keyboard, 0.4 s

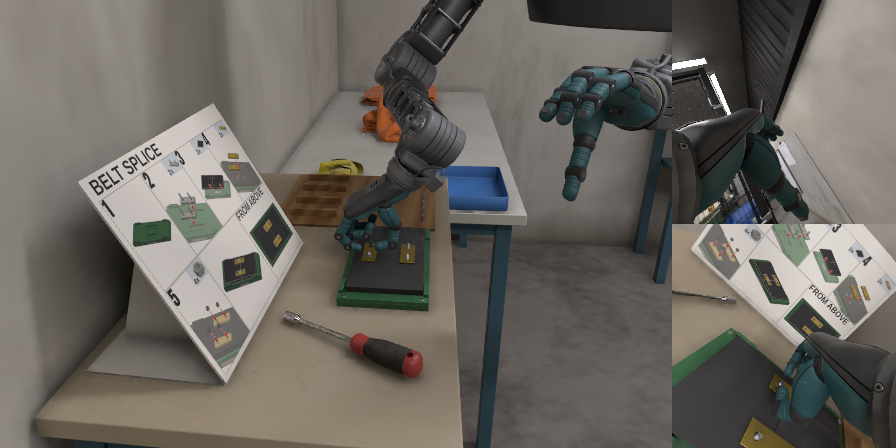R 45 449 927, 2 100 8, -100 1 9, 10, tips 17 29 106, 18 65 108, 6 44 73, -10 40 66. L 224 179 588, -54 57 -61, 38 82 42, 96, tips 15 12 123, 21 -106 124, 4 -106 125, -13 -107 122. Base. Camera 479, -1 39 92, 100 2 0

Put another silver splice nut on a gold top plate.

R> d31 r23 w49 k2 e1
